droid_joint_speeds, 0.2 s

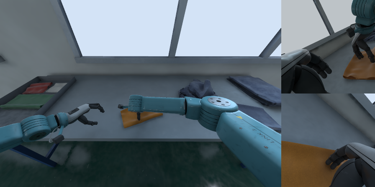R joints 85 7 -94 84 39 -91 103, 560 -8 17, 0 0 -100, 93 -38 0, 68, tips 16 5 124, 21 88 125, 4 88 125. L joints 50 80 -65 123 51 -7 39, 483 224 88, 26 -49 -83, -81 36 -47, 51, tips 15 -14 125, 21 -80 125, 4 -80 126. Torso joints 239. Base. Head 0 40. Camera 181 0 503, 77 0 -64, 0 -100 0

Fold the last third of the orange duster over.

[0.03, 0.27, -0.04, 0.31, -0.05, 0.45, -0.50, 0.30, 0.000, 0.000, 0.000, 0.000, 0.000, 0.000, 0.000, 0.000, 0.000, 0.00, 0.00, 0.01, 0.00, -0.01, 0.00, 0.01, 0.47, 0.000, 0.000, 0.000, 0.000, 0.000, 0.000, 0.000, 0.000, 0.000, 0.000, 0.000, 0.000, 0.00, 0.00, 0.00]
